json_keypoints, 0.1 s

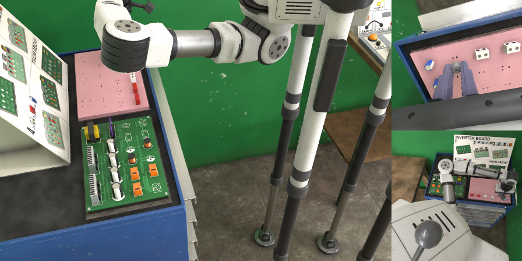R 634 -149 1022, 0 0 -100, -32 95 0, 14. Base. Camera 308 914 1732, 8 -71 -70, -100 -10 -2
{"arm": {"points": [633.2, -148.7, 1141.6, 639.1, -164.5, 1021.6, 628.2, -132.6, 1021.6]}, "base": [0.0, 0.0, 0.000]}

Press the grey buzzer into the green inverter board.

{"arm": {"points": [630.1, -132.0, 1152.2, 633.6, -141.3, 1032.2, 627.1, -122.3, 1032.2]}, "base": [-0.1, 0.1, 0.000]}
